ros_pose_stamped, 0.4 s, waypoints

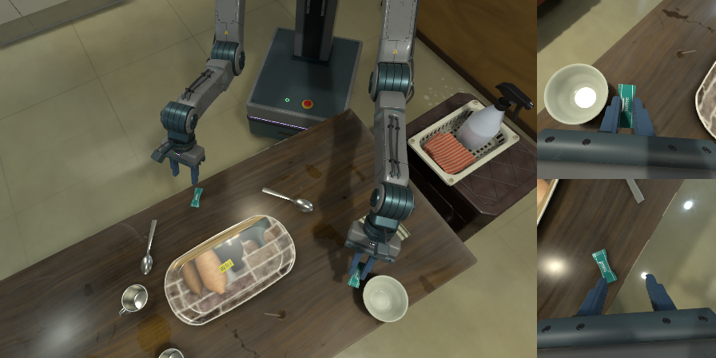R 769 -206 563, 32 -6 -95, -17 -99 1, 54. L 912 313 597, 58 -7 -81, -13 -99 0, 17. Camera 1104 171 1418, -41 -15 -90, -28 96 -3
right_pose: {position: {x: 0.7690, y: -0.2060, z: 0.5631}, orientation: {x: 0.983, y: -0.085, z: 0.165, w: 0.018}}
right_gripper: {position: 0.0540}
left_pose: {position: {x: 0.9124, y: 0.3127, z: 0.5972}, orientation: {x: 0.949, y: -0.061, z: 0.309, w: 0.019}}
left_gripper: {position: 0.0171}

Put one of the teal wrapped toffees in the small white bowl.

right_pose: {position: {x: 0.7989, y: -0.1650, z: 0.5613}, orientation: {x: 0.977, y: -0.101, z: 0.189, w: 0.021}}
left_pose: {position: {x: 0.9273, y: 0.3993, z: 0.5879}, orientation: {x: 0.916, y: -0.002, z: 0.400, w: 0.002}}
left_gripper: {position: 0.0003}
